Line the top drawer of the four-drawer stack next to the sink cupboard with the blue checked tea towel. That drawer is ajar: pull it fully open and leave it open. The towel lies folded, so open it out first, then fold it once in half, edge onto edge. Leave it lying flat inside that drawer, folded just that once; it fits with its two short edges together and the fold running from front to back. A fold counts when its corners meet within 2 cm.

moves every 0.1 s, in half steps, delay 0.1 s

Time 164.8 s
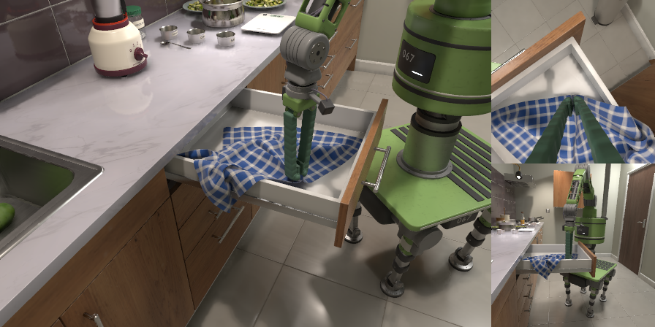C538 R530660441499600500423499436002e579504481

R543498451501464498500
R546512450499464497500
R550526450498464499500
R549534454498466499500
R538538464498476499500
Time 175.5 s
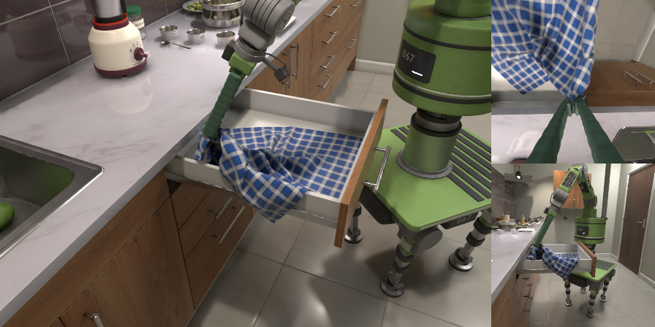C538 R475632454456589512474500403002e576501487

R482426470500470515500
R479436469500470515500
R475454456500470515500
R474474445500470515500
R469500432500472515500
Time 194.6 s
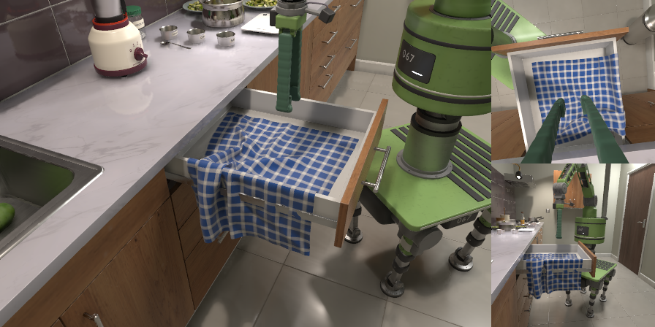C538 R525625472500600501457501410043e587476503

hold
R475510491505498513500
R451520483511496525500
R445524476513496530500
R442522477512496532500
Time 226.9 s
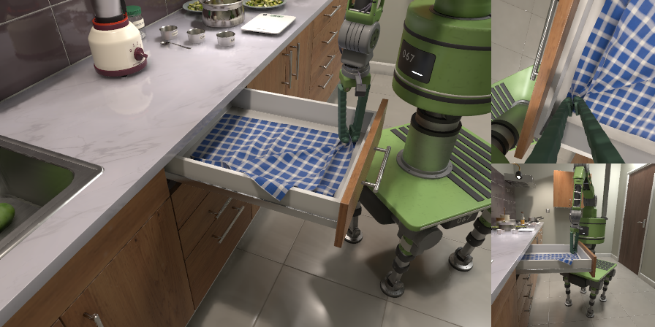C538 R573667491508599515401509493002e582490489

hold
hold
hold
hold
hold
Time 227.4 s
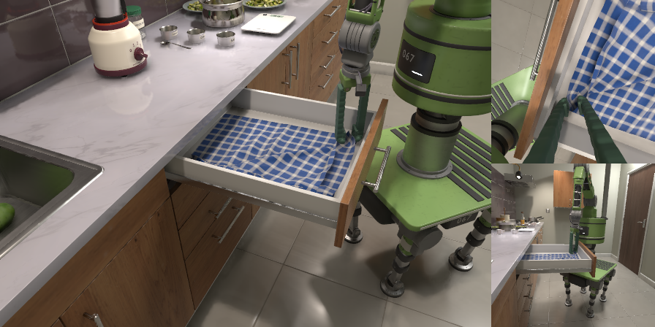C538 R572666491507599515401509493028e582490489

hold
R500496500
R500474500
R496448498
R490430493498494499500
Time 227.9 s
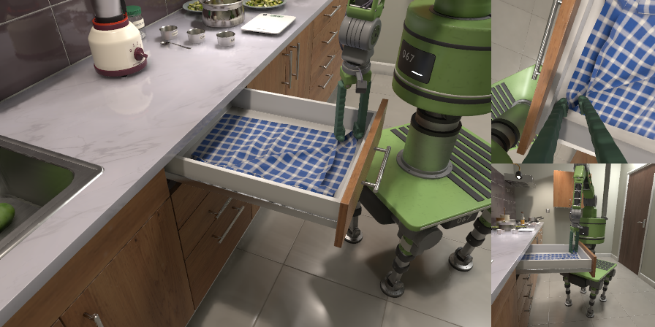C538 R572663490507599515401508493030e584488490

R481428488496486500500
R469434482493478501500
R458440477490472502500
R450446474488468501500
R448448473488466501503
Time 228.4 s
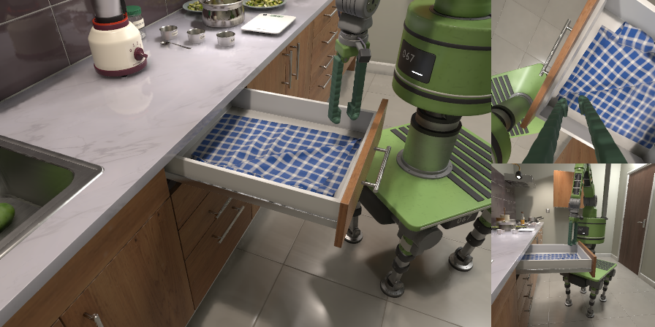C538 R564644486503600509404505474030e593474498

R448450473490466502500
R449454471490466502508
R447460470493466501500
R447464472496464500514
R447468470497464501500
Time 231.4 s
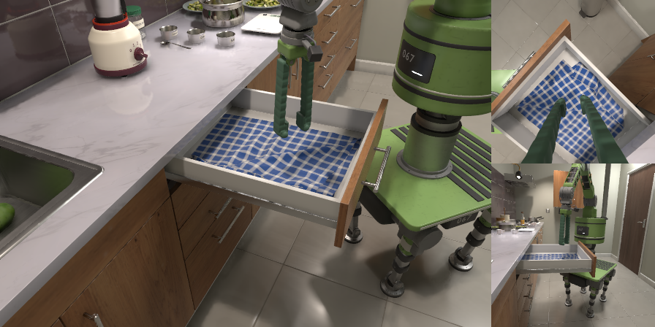C538 R526634454499600504409501459039e585486491

R498520479501536503500
R498522479501534503497
R496522479501534503500
R498526479502536501497
R496530479504536502500
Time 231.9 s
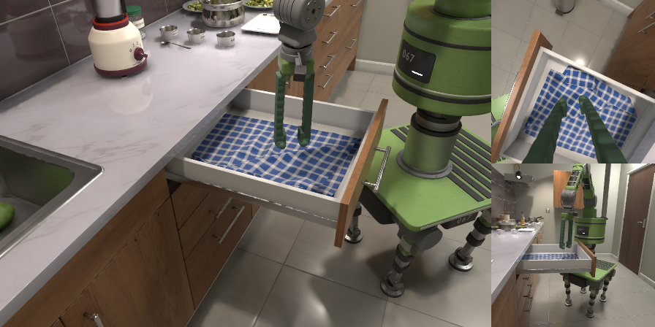C538 R525640448500600507400501491031e583492486

R499538478504534502500
R500544480504526502500
R500544485504518500500
R501528494
R499510497
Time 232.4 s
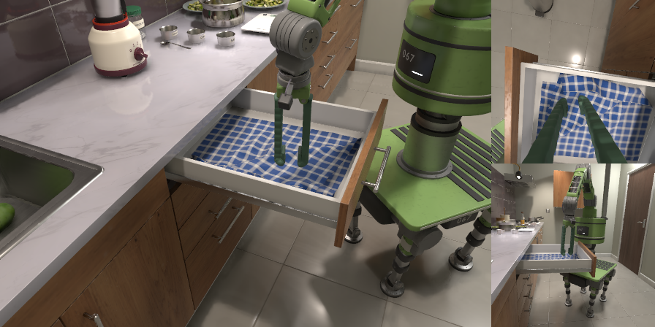C538 R525651443502599511401501516030e580504479

R500500500
hold
R499506497502500501500
R497532488512502499500
R494560478521502496500
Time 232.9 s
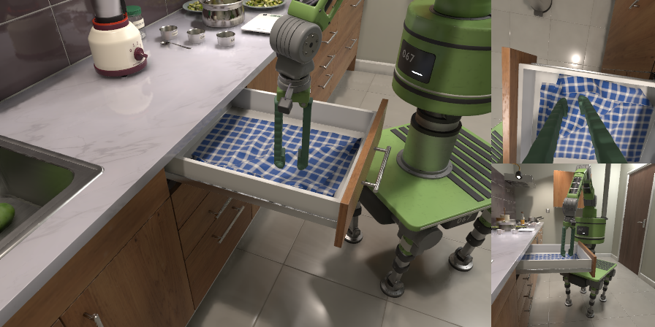C538 R525652442502599512401500517030e580505479

R494570478521502496500
R497560486516502498500
R499542493
R497532497
R498516499
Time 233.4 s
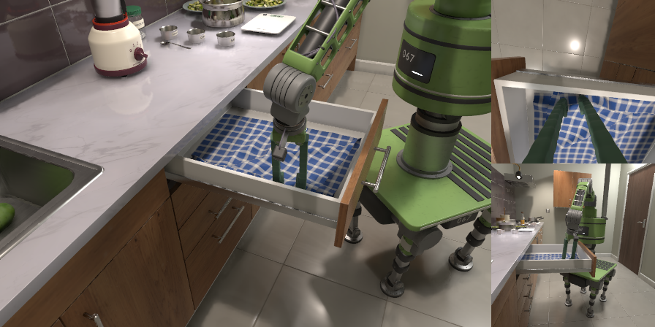C538 R524668438505596526402500518030e578531469

hold
hold
R500502500500500500490
R500502500500500500490
R500502500500500500490
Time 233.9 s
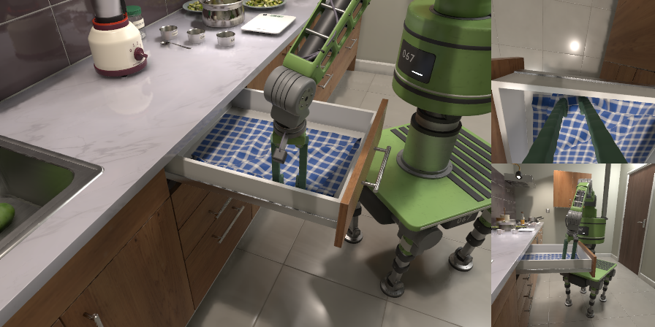C538 R524668438505597526402500518030e578532469

hold
hold
R500502500499500502490
R500502500499500502490
R498502499500500500491
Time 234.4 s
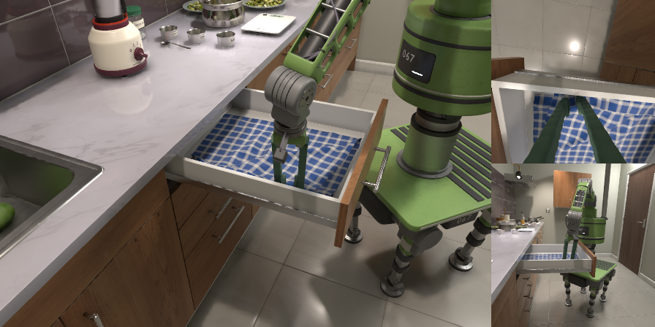C538 R524668438505597525402500518017e578531469

R497502501500500500493
R497502501500500500495
hold
R500502500
hold
hold
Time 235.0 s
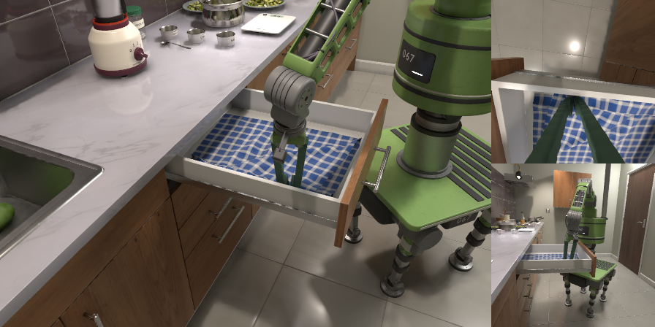C538 R524668438505597525402500518002e578531469

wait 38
R482464516504494500500
R465428535507488499500
R459412543509484500500
R459416548509482500500
R463422554511482500500
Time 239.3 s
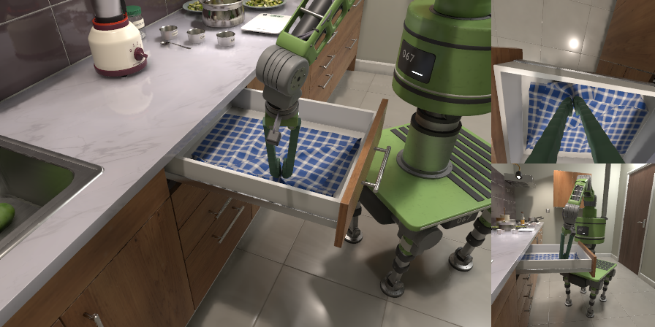C538 R518656444503596529401500510002e577524472

R467426564513482499500
R473436576513480499500
R475444583513478501500
R479450589514476502500
R482454590514476502500
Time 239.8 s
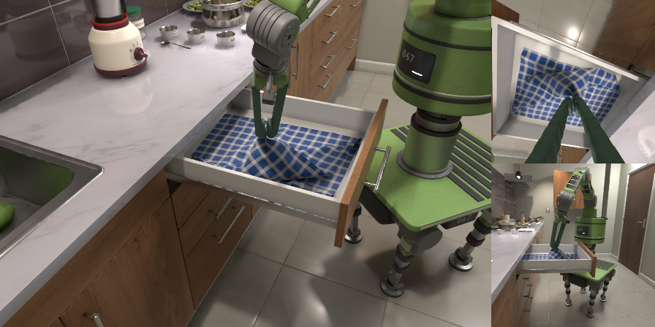C538 R509638463496592538400499492002e577508480

R482460590514476502500
R483462593514476502500
R484472596515474505500
R484482596517472505500
R487498595517472505500
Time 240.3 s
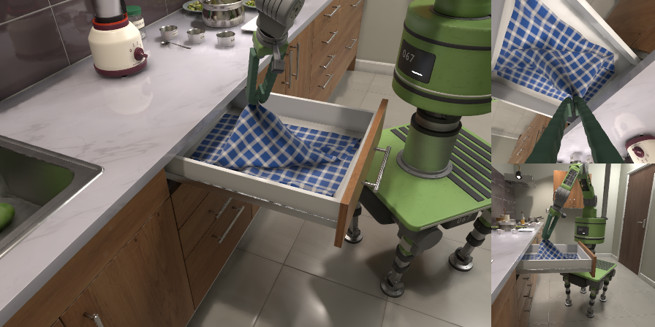C538 R504627488483587546405499468002e580493490

R488510593518474508500
R489524589518474510500
R492536584518474510500
R494550574516476509500
R496558564514478508500
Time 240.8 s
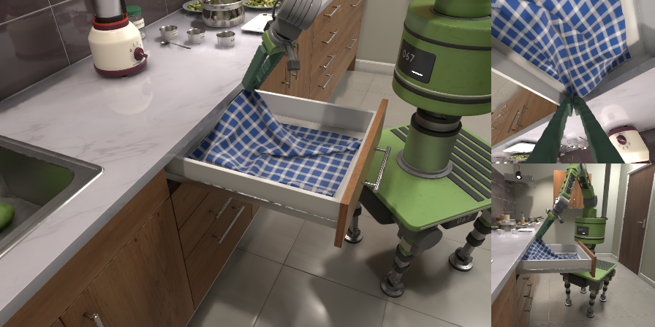C538 R501631513465578552416499445002e579488497

R496566553512480507500
R496572544509484508500
R491576535508484508500
R480572531508484508500
R462560523508484508500
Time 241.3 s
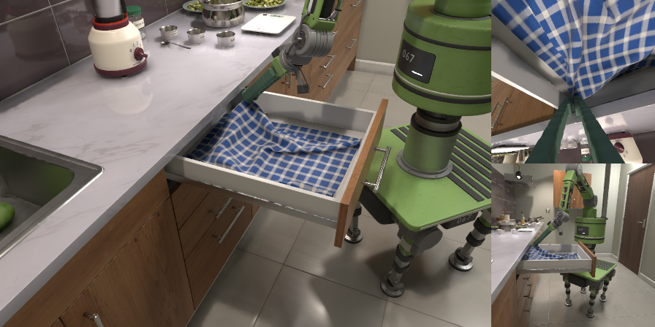C538 R499649527451569552427500431002e570501498

R445550511508484508500
R436540507505486509500
R435534504503486508500
R446530505502488505500
R462526507501494503538
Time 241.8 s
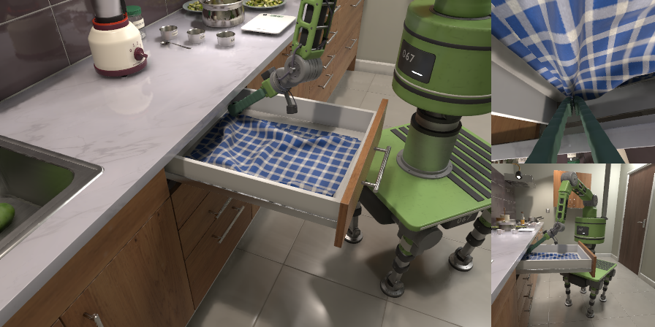C538 R485663531440563549437500422002e561519501

R479516504
hold
hold
hold
hold
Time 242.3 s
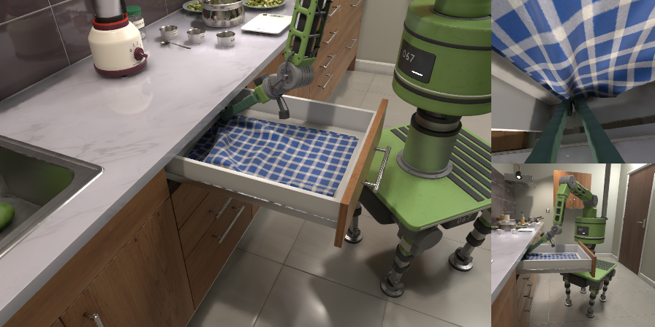C538 R480666531438562548439500421007e559524503

hold
hold
hold
hold
R503496497
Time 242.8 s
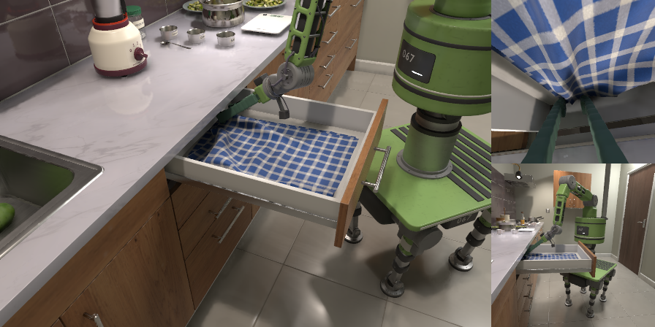C538 R480666531438562548439500421040e559524503

R519480487
R539462471
R558450458497504497500
R569448452494510493500
R573448449491516490500
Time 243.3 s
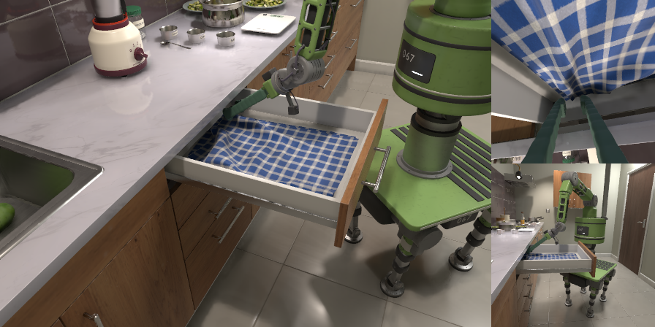C538 R487659526438563547439499421040e564515498

R571452448489522486500
R558458451485526485500
R547466457480528485500
R536472463480530487500
R530476465480530487500
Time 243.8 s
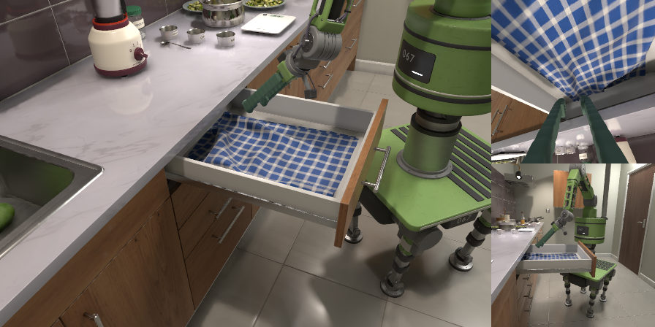C538 R504647513455574549425497434040e576497492

R528478466478528486500
R527476468478528486500
R524476469478530486500
R521480468480530487500
R519480467479530489500
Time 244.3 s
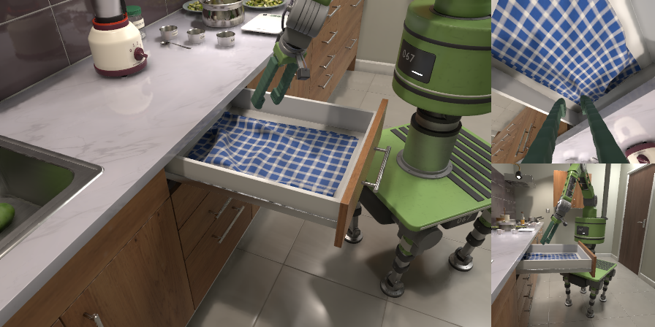C538 R512640504476587542410496457040e580489496

R518480469478530490500
R516478468477528492500
R512480468476528494500
R509482469477530497500
R507482468479530497500
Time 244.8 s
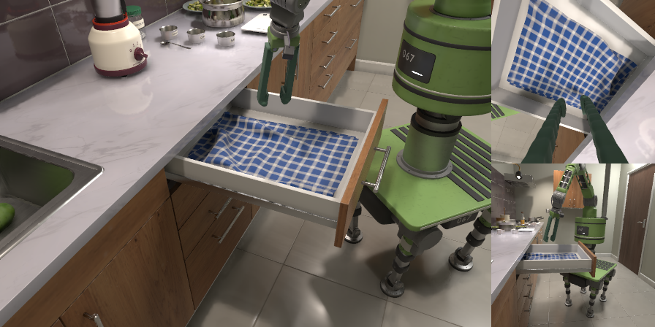C538 R517635495493596528401497484040e581484501

R506484467479530497500
R505484469478530499500
R502484470478530499500
R502484470478530499500
R502496475481524498500
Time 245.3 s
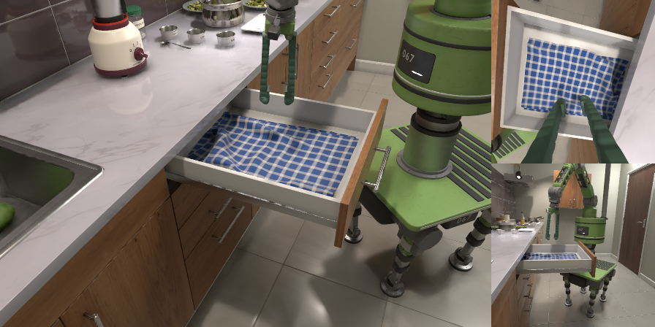C538 R519630487499599510401497513040e582480506

R503504484487518499500
R502506490494510499500
hold
hold
hold
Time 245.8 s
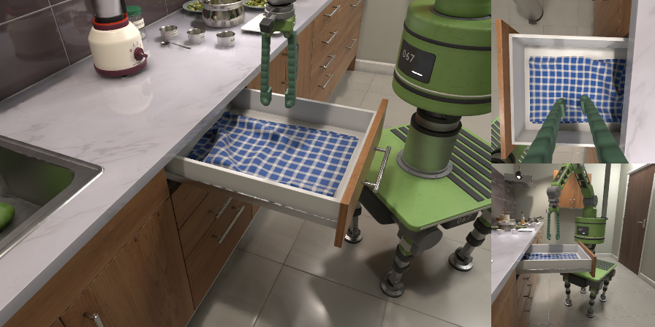C538 R519630482500600501404500527040e582479508

R488504497507488503500
R476510494515474505497
R474516491520470504500
R473516492522470505500
R475512493522470505496
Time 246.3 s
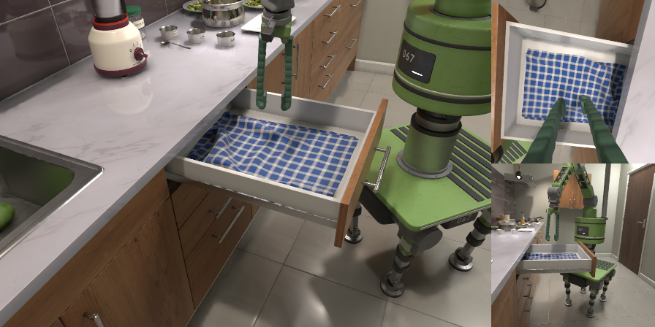C538 R515632482497600509401496512040e580483504

R473512492520472504500
R473514492519472506500
R473514492521470507500
R475512491521470507500
R474514491520470504497
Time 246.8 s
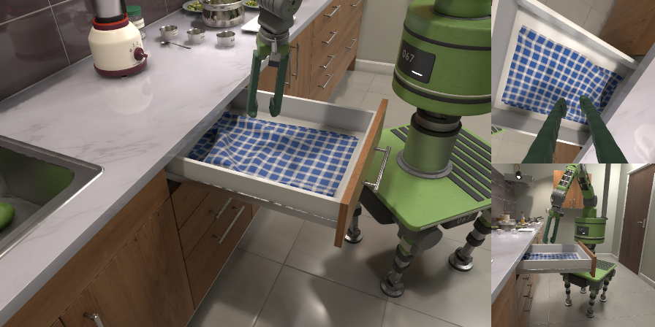C538 R508636480488596526402493483036e579491494

R472514494519470506500
R472514494519470506500
R470514493518470508500
R468516493518470508500
R467516494518470508500
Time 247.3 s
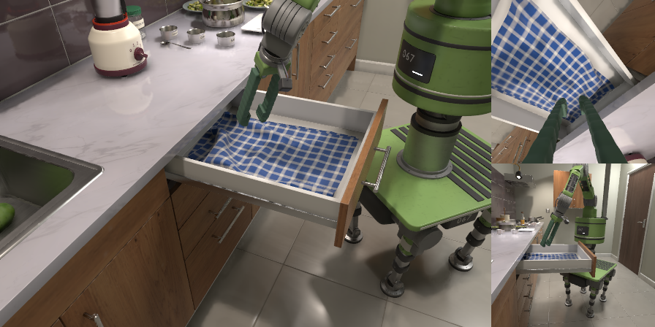C538 R500639478475589538411494455033e578499486

R465516496518470508497
R462518497518470510500
R460518496517468512500
R460520498515468511500
R456520500512468512500
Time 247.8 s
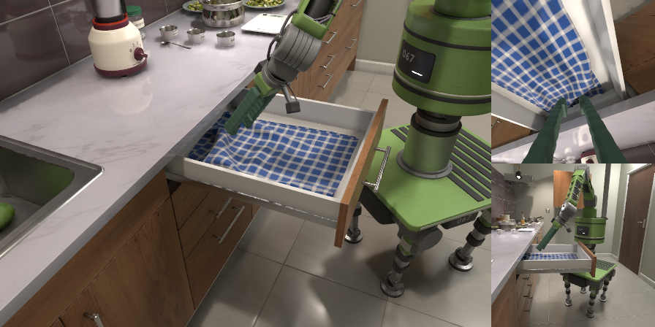C538 R490644476457579543427498431033e578507480

R451522502510468513500
R451524502509466515500
R448528504509466515500
R445532506510468513500
R442542512506476511500
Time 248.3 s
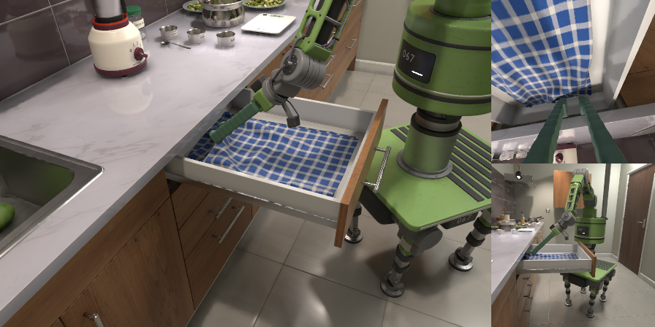C538 R477650477437569535451499413030e574514480

R443550514503484508500
R451552518500490504500
R460548517
R472540514
R483530508
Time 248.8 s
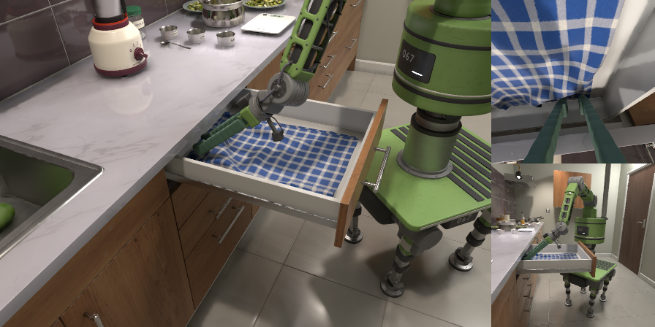C538 R463663480429565528464500407030e567529485

R494516504
hold
R500502500500500500500
hold
hold
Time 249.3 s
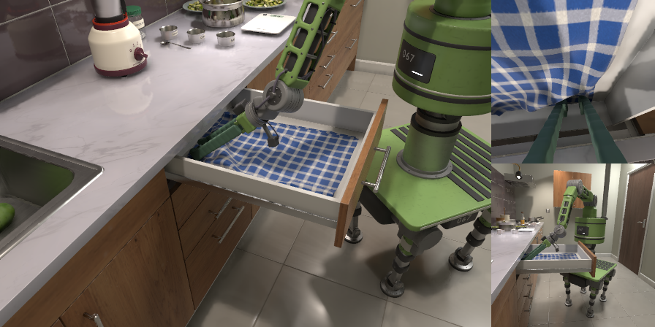C538 R461667481429564528464500407030e566533485

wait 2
R499502502500500500490
R499502502500500500490
R500502500500500500490
hold
R500502500500500500490
R500502500500500500490
R500502500500500500491
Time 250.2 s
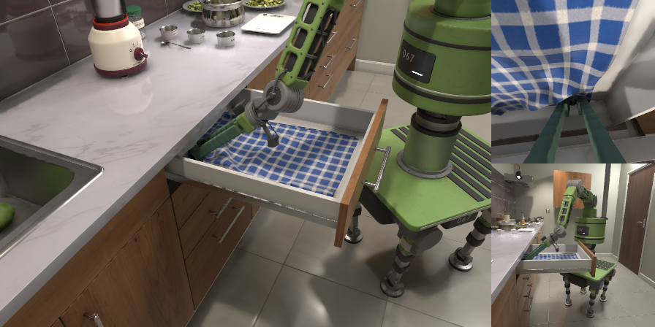C538 R461667481429564528464500407019e566533485

R500502500500500500493
R500502500500500500495
hold
hold
hold
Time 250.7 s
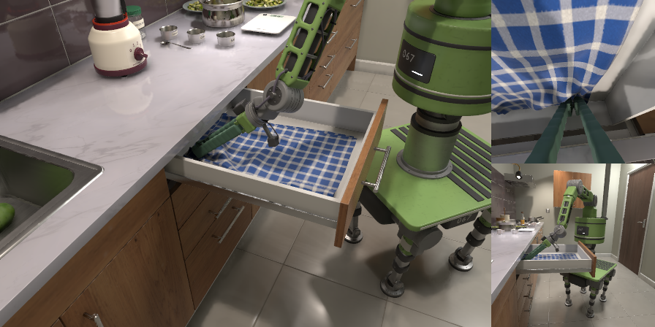C538 R461667481429564528464500407003e566533485

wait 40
R498504499500500500511
R497504497500500500527
R497504492
R495504487
R493504486
R492502488
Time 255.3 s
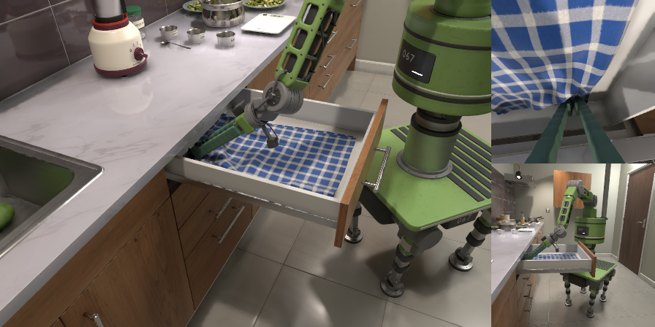C538 R461667480429564528464500407005e566534485

R495502491
hold
R500498500
R500494500
R500496500
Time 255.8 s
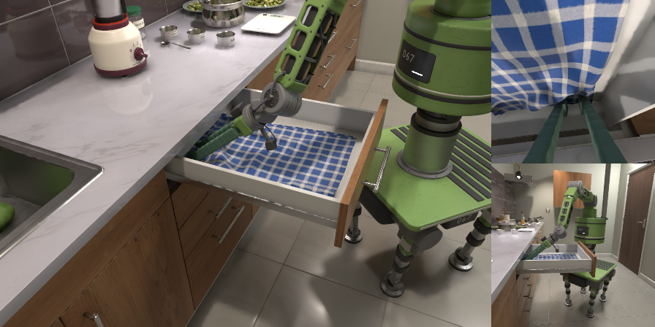C538 R460667478429564528463500407030e566535484

R500502500
hold
hold
hold
hold
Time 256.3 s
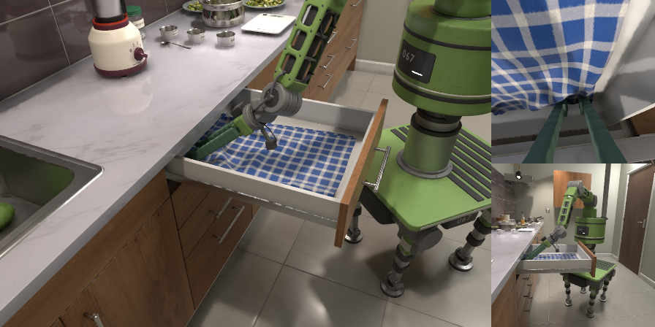C538 R460667478429564528464500407030e566535484

R498500499500500500490
R500500500500500500490
R500500500500500500490
hold
R500500500500500500490
R500500500500500500478
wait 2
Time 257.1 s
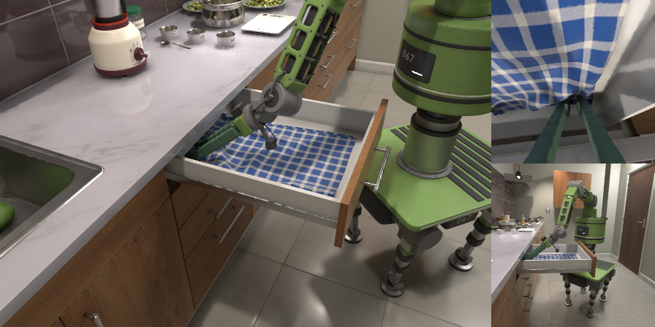C538 R460667478429564528464500407014e566535484

hold
hold
hold
hold
R522468505501502503500
